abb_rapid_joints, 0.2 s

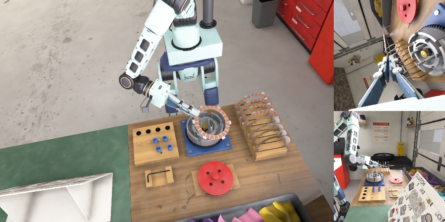R joints 8 48 -41 122 90 100 -69, 477 -53 195, 53 78 -34, -25 -24 -94, 2. Torso joints 430. Base. Camera 1023 -134 903, -63 -2 -77, 13 98 -13
MoveAbsJ [7.5,47.5,-40.9,121.5,89.8,99.9,-68.6], vmax, fine, tool0;
g_MoveTo 2.4;
Set_torso [430.3];
Set_base [0.0,0.0,0.0];

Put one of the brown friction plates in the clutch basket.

MoveAbsJ [22.9,53.2,-29.3,118.5,81.1,101.4,-81.5], vmax, fine, tool0;
g_MoveTo 0.0;
Set_torso [429.3];
Set_base [0.0,-0.1,0.0];
